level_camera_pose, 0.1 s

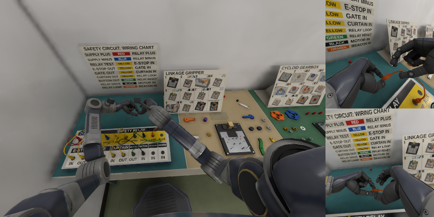R -122 531 412, -64 75 18, 27 0 96, 24, tips 15 27 124, 24 66 125, 7 66 125, -10 40 66, -22 39 60. L -160 588 431, 68 70 -20, -28 0 -96, 2, tips 16 -33 125, 16 -57 126, 6 -44 67, -10 -42 60, -21 -40 54. Base. Head -11 52. Camera 708, 0 78 62, 100 0 0
R470633353436575518527500596024t500500500i500500500m500500500r500500500l500500500 L460647358568570480472500404002t500500500i500500500m500500500r500500500l500500500 B500500500 E500500

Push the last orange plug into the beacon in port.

R470637354436574518527500596024 L460647358568570480472500404000t501493498i501506498r500500499
